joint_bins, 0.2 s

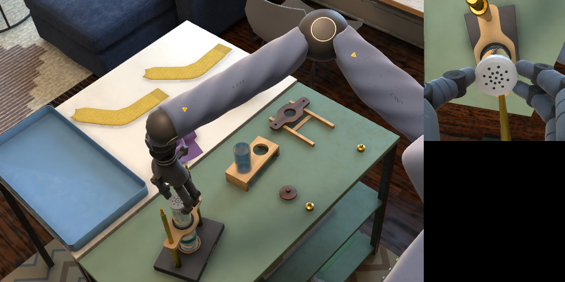R joints 117 -8 -115 82 -66 30 -18, 725 260 261, 0 0 -100, -95 -32 0, 49, tips 0 -36 176, 15 36 178, -15 36 178. Torso joints 685. Camera -234 614 1576, 60 -31 -73, -56 -82 -11

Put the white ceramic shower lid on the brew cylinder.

128 128 128 128 128 128 128 58 128 128 128 128 128 128 128 128 128 128
